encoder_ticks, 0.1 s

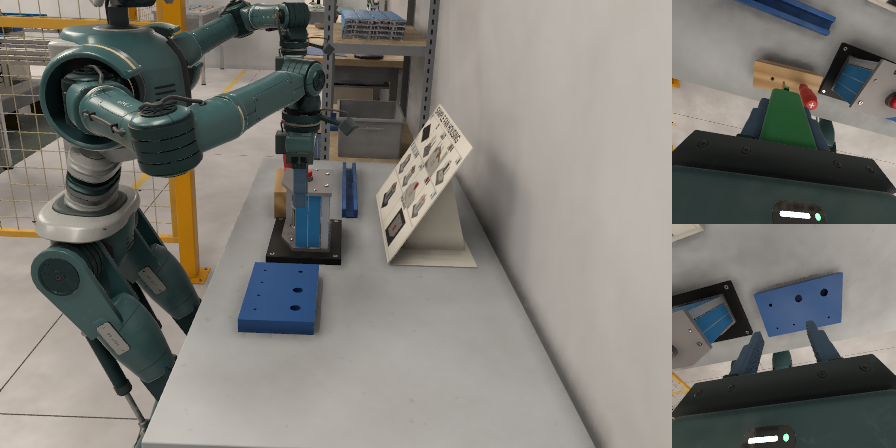R joints 90 56 -80 115 -86 99 59, 410 -229 1002, 0 0 -100, 0 -100 0, 60. L joints 121 62 -103 122 -70 95 63, 360 248 1065, 1 0 -100, 7 -100 0, 42. Torso joints 383. Base. Camera 474 -1289 1390, 0 92 -39, 100 1 4
3068,2680,1142,3351,1070,3178,2723,60,3429,2756,879,3439,1248,3131,2767,42,383,0,0,2048

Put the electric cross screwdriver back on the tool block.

3068,2680,1142,3352,1070,3178,2723,60,3415,2829,867,3486,1212,3132,2745,32,383,0,0,2048
